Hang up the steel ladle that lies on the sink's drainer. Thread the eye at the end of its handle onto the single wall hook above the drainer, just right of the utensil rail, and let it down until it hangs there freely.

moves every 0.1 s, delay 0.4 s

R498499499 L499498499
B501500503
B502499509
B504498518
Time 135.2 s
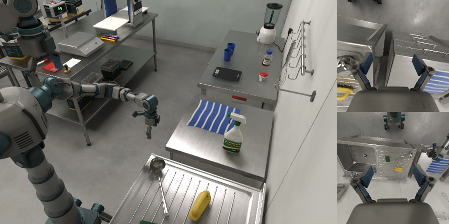C541 R403600406500600500526500597096e343586370 L470750495500600500526500597096e406708541

B507497528
B510496537
B512495546
B513494553
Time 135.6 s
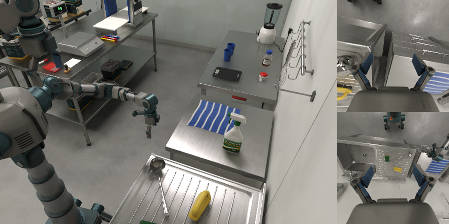C541 R405600407500600500523500597096e346586370 L469750499500600500523500597096e404708543

B515494560
B517493566
B518493571
B519493575
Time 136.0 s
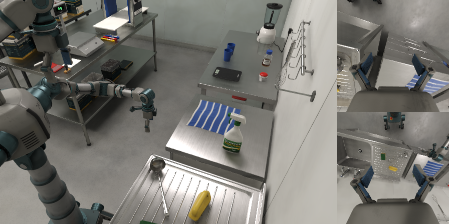C541 R412600414500600500510500599096e359586369 L464750513500600500510500599096e393708548

B520493578
B520492579
B520492580
B520492580
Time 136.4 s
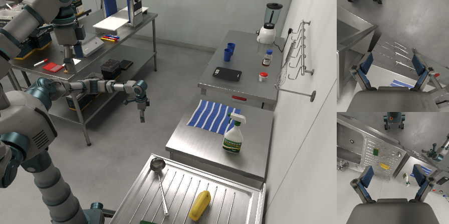C541 R420600425500600500492500600096e374586371 L453750532500600500492500600096e380708553

B520492579
B520492576
B519493572
B517494567
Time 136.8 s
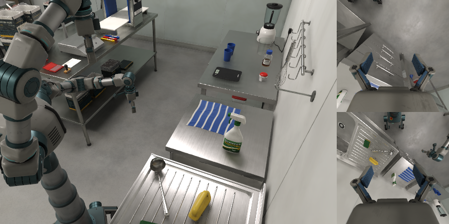C541 R428600445500600500465500594096e401586381 L431750556500600500465500594096e352708556

B515494561
B513494554
B512495547
B510496539
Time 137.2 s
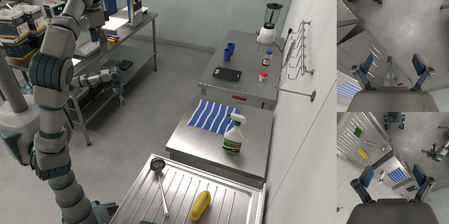C541 R431600461500600500445500584096e418586393 L409750571500600500445500583096e331708553

L500498498 B507497530
B505498521
B503499511
hold
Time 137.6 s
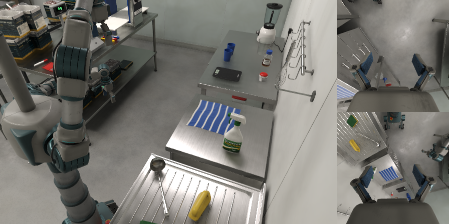C541 R430600473500600500433500575096e428586403 L392750577500600500433500574096e318708549

hold
hold
hold
hold
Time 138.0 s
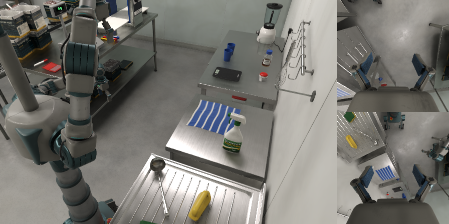C541 R430600476500600500430500572096e430586406 L387750579500600500430500572096e315708547

R506509494500505500500e509501494
R513520489500512500495e520502485
R520532484500518500500e534507479
R526542481500522500494e546513476
R529550480501525501500e552519476
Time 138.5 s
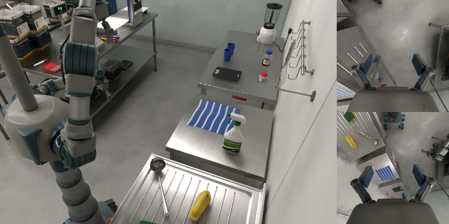C541 R430601476500600500431500573096e432586404 L387750579500600500430500572096e315708547

R529553479501526500497e551524477
R527554478500526500500e546527479
R525554478500526500497e539527480
R524555478500525500500e536530480
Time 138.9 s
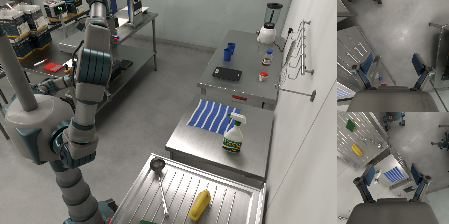C541 R439617469500600500455500589088e450591392 L387750579500600500430500572096e315708547

R523555477500525500497e533531480
R522555477500525500500e531533481
R522556477500524500497e525531480
R521557477500524500500e523535480
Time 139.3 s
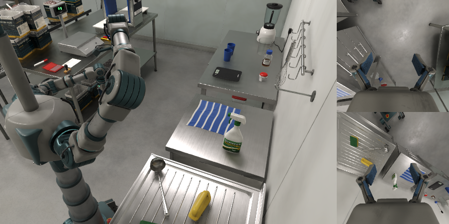C541 R451642460500600500493500600082e468603381 L388750579500600500430500572096e315708547

R521556476500524500497e521536480
R521556476500524500500
R520557476500524500497e517540479
R519558476500524500500e516546480
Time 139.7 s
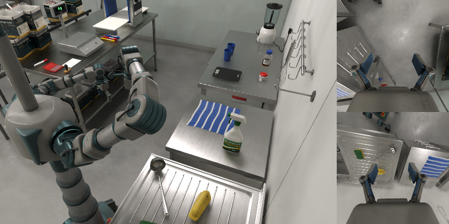C541 R460664452500600500526500597075e477614374 L388750579500600500430500572096e315708547

R518558476500523500497e513548480
R517557477500523499500e508548479
R517557477500523499497e504547478
R517557476500523500500e499544477
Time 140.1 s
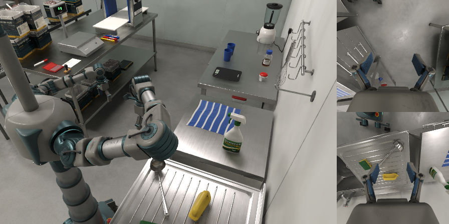C541 R470694441500600500563500578069e487636361 L387750579500600500430500572096e315708547

R517556475500523499500e495535477
R515552477500521499500e494529481
R512544480500518499497
R509533485500514499500
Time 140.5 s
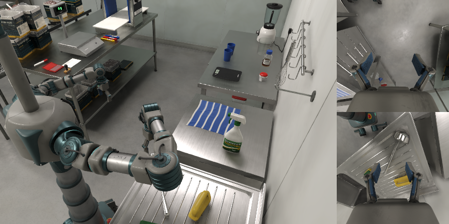C541 R478720431499600500586501551063e489657351 L388749579500600500430500572096e315708547

R506521490500509499500
R503509495500505499500
hold
hold
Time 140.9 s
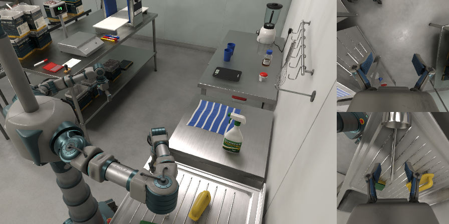C541 R484742421499600499597501523060e486666344 L388749579500600500430500572096e315708547

hold
hold
R499498499
R499497499
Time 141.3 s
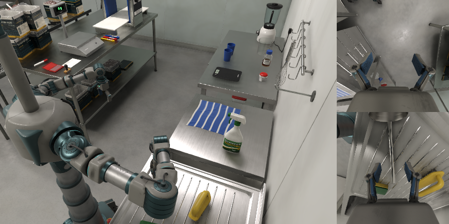C541 R485746420500600500599500517060e486667344 L388749579500600500430500572096e315708547

hold
R499498500
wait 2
R498509499500499500493
R497520499501499500484
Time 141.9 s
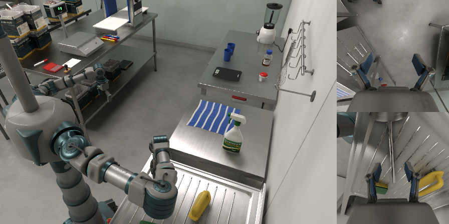C541 R485746420500600500599500517060e485667344 L388749579500600500430500572096e315708547

R497528499501499500500e505509508 Le502500499
R497531499500499500500e506511511
R497530499500499500500
R499525500
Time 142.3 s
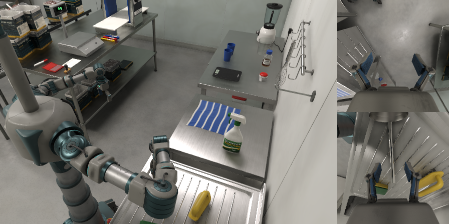C541 R485749420500600500598500518060e486668345 L388749579500600500430500572096e315708547

R499519499
R499513499501500500460
R499506499501500500460
R499502499500500500464
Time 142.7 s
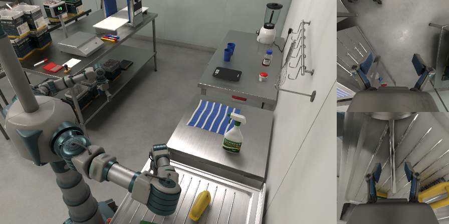C541 R484761420500600500598500519060e488671348 L388750578500600500430500572096e315709547

hold
hold
R500488500
R500474500501501499500
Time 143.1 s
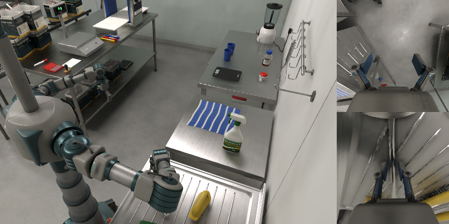C541 R484768420500600500598500519012e489673351 L388749579500600500430500572096e315709547

R502459500502505499500
R505449500504510499500
R508446502507519498500
R510450504511527498500
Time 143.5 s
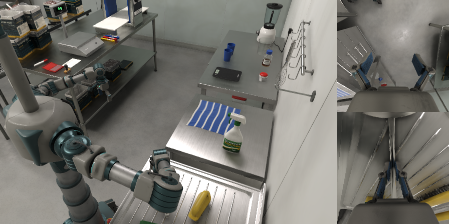C541 R484765420500600500598500519012e488672348 L388750579500600500430500572096e315709547

R510456504513531499500
R511462503514532500500
R511466503515531501500
R512468504516531502500
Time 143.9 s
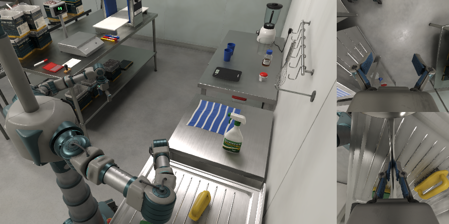C541 R487744421504600508600496497012e481670337 L388749579500600500430500572096e315709547

R513468504516531504500
R513468504517530505500
R514469504518529506500
R515469503518528507500
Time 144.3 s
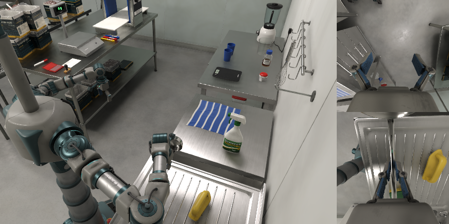C541 R492728422512596526587503451012e473671328 L388749579500600500430500572096e315709547

R517469503519527508500
R518469504520527510500
R518470504520526511500
R519470504520525512500
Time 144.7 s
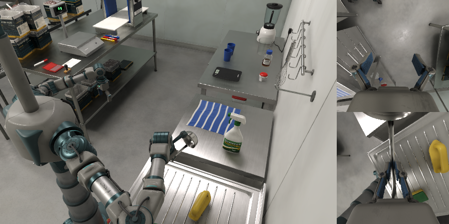C541 R499715424520588543555526421012e467673323 L388749579500600500430500572096e315709547

R520471504521524513500e497506499
R520472504522523514500
R521473504522522515500
R522473503522521515500
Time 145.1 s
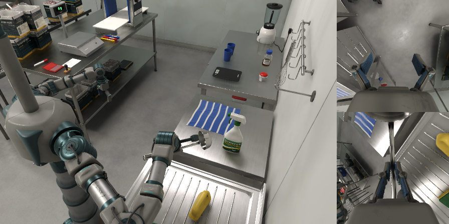C541 R507702426527577558515556418012e464674320 L388749578500600500430500572096e315709547

R522473503523520516500
R523474503524518517500
R523474502524516518500
R523475502524515519500e504502503
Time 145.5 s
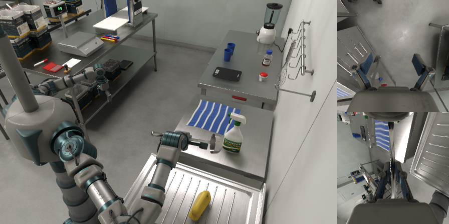C541 R517690428534563570474578443012e463675320 L388749578500600500430500572096e315708547

R523475502525515520500e505502504
R524476502525513520500e506499505
R525477501525511520500e507497506
R526478501525510521500
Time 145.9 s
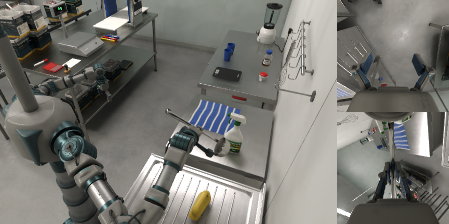C541 R526681429538548579445581478012e464675320 L388749578500600500430500572096e315708547

R528478500525508521500
R530479499525507521500
R537477498524505521500
R544476496522503519500
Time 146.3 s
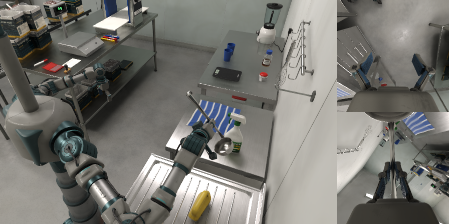C541 R539670430543526587420555523012e467675323 L388749578500600500430500572096e315708547

R546478492516503513500
R543482489508502506500
R532487490503501502500
R519492493
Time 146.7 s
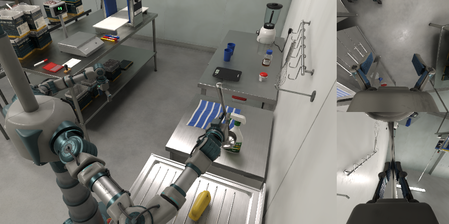C541 R555661429545507589411514543012e474671329 L388749578500600500430500572096e315708547

R508495496
hold
R497497500500500499500
hold
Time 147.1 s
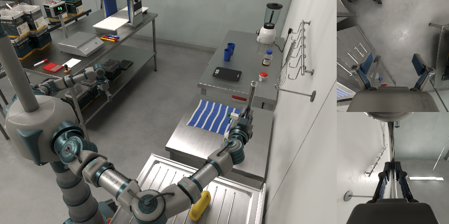C541 R573655425546501589411500546012e480665335 L388749578500600500430500572096e315708547

hold
hold
hold
R496498500
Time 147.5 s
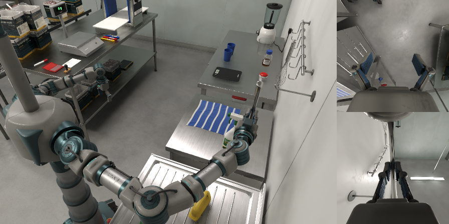C541 R574655424546501589411500546012e480665336 L388749578500600500430500572096e315708547

hold
R496497500
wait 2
R498497500
R502497501
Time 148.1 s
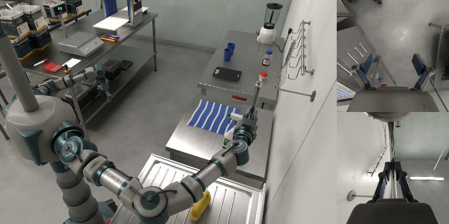C541 R574655424546501589411500546012e480665336 L388749578500600500430500572096e315708547

R509497504
R515498505
R518498505e512487520
R519498501e512488520
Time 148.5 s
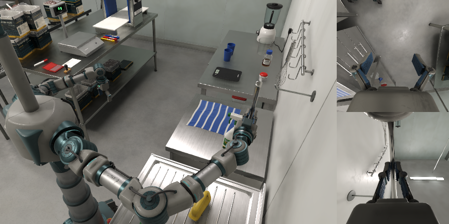C541 R574655424546500589411500546012e480665336 L388749578500600500430500572096e315708547

R518496495e510491519
R518497492
R519496490
R517499492
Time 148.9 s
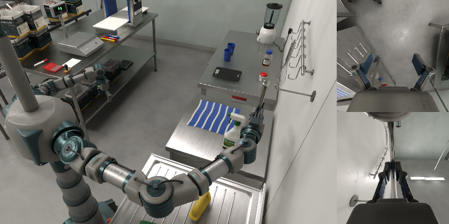C541 R583655426546500589411500546012e485660343 L388749578500600500430500572096e315708547

R513503494
R509505495
R506506496
R503506497
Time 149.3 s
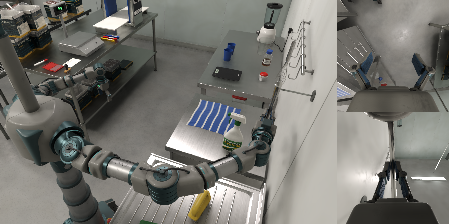C541 R592655422546501589411500546012e489658352 L388749578500600500430500572096e315708547

R501505498
R499502499
R497499500
R497498500
